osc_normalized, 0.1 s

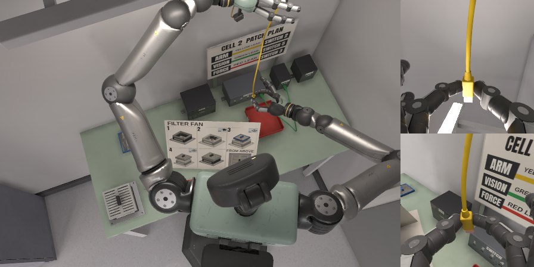R 562 -26 314, 41 86 -31, 91 -38 16, 8, tips 0 -14 145, 23 78 145, 0 12 146, -23 84 143. L 596 -32 896, 27 -96 -9, 96 27 1, 9, tips 0 16 145, 23 -77 145, 0 -11 145, -23 -78 146. Base. Camera -82 80 1620, 32 8 -94, 14 -99 -3

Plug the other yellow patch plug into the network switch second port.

[0.000, 0.000, 0.000, 0.000, 0.000, 0.000, 1.00, 0.000, 0.006, -0.006, 0.000, 0.000, 0.000, 0.000, 0.007, 0.007, 0.000, 0.000, 0.000, 0.000, 0.000, 0.000, 0.000, 0.000, 0.000, 1.00, 0.000, 0.000, 0.000, 0.000, 0.000, 0.000, 0.000, 0.000, 0.000, 0.000, 0.000, 0.000, 0.000, 0.000, 0.000]
